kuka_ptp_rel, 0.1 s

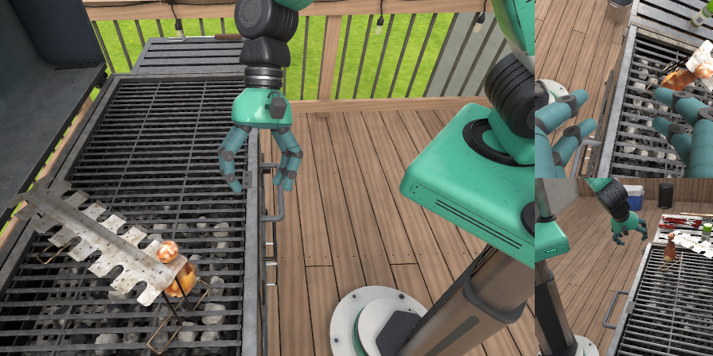R joints -39 29 112 47 48 -57, 320 391 292, -33 44 -84, 52 82 23, 70, tips 18 -45 147, 18 40 147, -18 40 147, -18 -40 147. Torso joints 905. Camera 52 640 686, 48 -49 -73, -72 -69 -1

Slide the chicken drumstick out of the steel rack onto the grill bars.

PTP_REL {A1 1.20, A2 1.28, A3 0.29, A4 4.03, A5 0.78, A6 -1.48}
GRIP(73.8)
